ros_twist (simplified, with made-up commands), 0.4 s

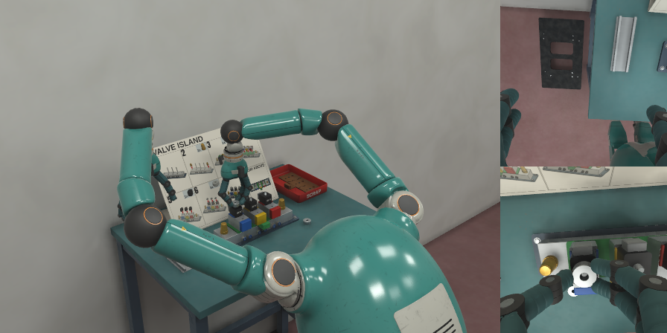R 530 22 128, 0 1 -100, -2 -100 -1, 16, tips 0 -18 145, 12 15 146, -12 15 146. L 470 346 261, 0 0 -100, 0 -100 0, 126, tips 0 75 145, 12 -74 147, -12 -74 147. Base. Camera -750 920 1007, 72 -54 -44, -61 -79 -3

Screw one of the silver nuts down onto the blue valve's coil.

right_twist: {linear: {x: -0.002, y: 0.001, z: 0.015}, angular: {x: 0.00, y: 0.00, z: 0.00}}
right_gripper: {position: 0.025}
right_thumb: {thumb_x: 0.000, thumb_y: -0.032, thumb_z: 0.007}
right_index: {index_x: 0.000, index_y: 0.025, index_z: 0.005}
right_middle: {middle_x: 0.000, middle_y: 0.024, middle_z: 0.004}
left_twist: {linear: {x: 0.000, y: 0.000, z: 0.000}, angular: {x: 0.00, y: 0.00, z: 0.00}}
left_gripper: {position: 0.126}
left_thumb: {thumb_x: 0.000, thumb_y: 0.000, thumb_z: 0.000}
left_index: {index_x: 0.000, index_y: 0.000, index_z: 0.000}
left_middle: {middle_x: 0.000, middle_y: 0.000, middle_z: 0.000}
cmd_vel: {linear: {x: 0.000, y: 0.000}, angular: {z: 0.000}}
